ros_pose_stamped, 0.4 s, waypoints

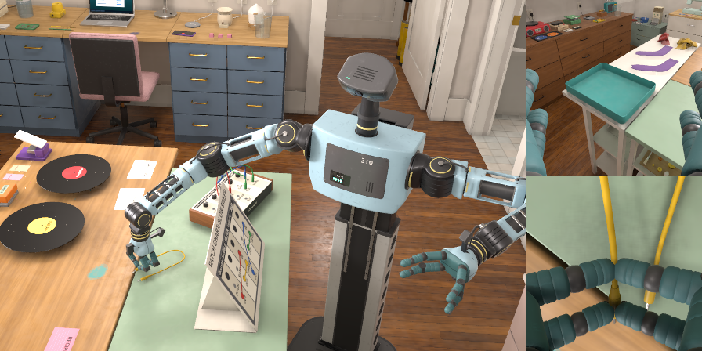R 424 -596 18, 0 -1 -100, 32 95 -1, 0, tips 19 -6 109, 19 7 109, -19 8 108, -19 -8 108. L 545 328 471, 88 -45 -15, -45 -89 0, 112, tips 19 66 131, 19 -66 131, -19 -66 131, -19 66 131. Base. Camera 1577 447 1374, -75 -39 -54, -47 88 2
right_pose: {position: {x: 0.4239, y: -0.5958, z: 0.0175}, orientation: {x: 0.161, y: 0.987, z: -0.003, w: 0.001}}
right_gripper: {position: 0.0000}
right_thumb: {thumb_x: 0.0186, thumb_y: -0.0058, thumb_z: 0.1085}
right_index: {index_x: 0.0186, index_y: 0.0069, index_z: 0.1085}
right_middle: {middle_x: -0.0186, middle_y: 0.0081, middle_z: 0.1084}
right_ring: {ring_x: -0.0186, ring_y: -0.0078, ring_z: 0.1084}
left_pose: {position: {x: 0.5448, y: 0.3282, z: 0.4711}, orientation: {x: 0.738, y: -0.176, z: 0.633, w: 0.153}}
left_gripper: {position: 0.1117}
left_thumb: {thumb_x: 0.0186, thumb_y: 0.0661, thumb_z: 0.1311}
left_index: {index_x: 0.0186, index_y: -0.0661, index_z: 0.1310}
left_middle: {middle_x: -0.0186, middle_y: -0.0661, middle_z: 0.1310}
left_ring: {ring_x: -0.0186, ring_y: 0.0661, ring_z: 0.1310}
base: {forward: 0.0000, left: 0.0000, turn_left: 0.000}

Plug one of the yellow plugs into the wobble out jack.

right_pose: {position: {x: 0.4227, y: -0.5971, z: 0.0185}, orientation: {x: 0.169, y: 0.986, z: -0.002, w: 0.001}}
right_thumb: {thumb_x: 0.0186, thumb_y: 0.0016, thumb_z: 0.1036}
right_index: {index_x: 0.0186, index_y: -0.0032, index_z: 0.1005}
right_middle: {middle_x: -0.0186, middle_y: -0.0019, middle_z: 0.1004}
right_ring: {ring_x: -0.0186, ring_y: 0.0022, ring_z: 0.1004}
left_pose: {position: {x: 0.5450, y: 0.3283, z: 0.4711}, orientation: {x: 0.738, y: -0.176, z: 0.633, w: 0.154}}
